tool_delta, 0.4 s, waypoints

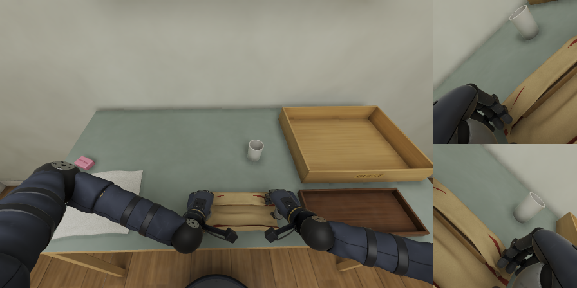R 192 636 260, -4 98 17, -21 -18 96, 25, tips 15 27 125, 21 67 125, 4 67 125, -12 67 121, -28 69 109. L -30 635 256, 3 98 17, -16 18 -97, 25, tips 15 -27 124, 21 -67 125, 4 -67 125, -12 -68 122, -28 -70 110. Base. Head 0 49. Camera 673, 0 75 66, 100 0 0

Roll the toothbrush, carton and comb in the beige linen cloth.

R512469486516500494510t500494500i500506500m500504500r500506500l500506500 L507531487484501506510t501505500i500495500m500495500r500495500l500496500 B500500500
